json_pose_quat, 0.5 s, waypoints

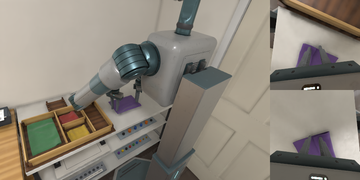R 472 -199 18, -4 2 -100, -86 51 5, 33. L 466 36 17, -4 -2 -100, 87 49 -5, 34. Base. Camera -319 550 855, 62 -56 -56, -60 -79 12
{"right": {"position": [0.472, -0.199, 0.018], "rotation": [0.010, 0.496, -0.868, -0.020], "gripper": 0.033}, "left": {"position": [0.466, 0.036, 0.017], "rotation": [0.013, -0.503, -0.864, 0.021], "gripper": 0.034}, "base": [0.000, 0.000, 0.000]}

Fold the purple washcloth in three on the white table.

{"right": {"position": [0.469, -0.198, 0.011], "rotation": [0.012, 0.496, -0.868, -0.021], "gripper": 0.024}, "left": {"position": [0.463, 0.033, 0.009], "rotation": [0.013, -0.503, -0.864, 0.020], "gripper": 0.025}, "base": [0.000, 0.000, -0.001]}
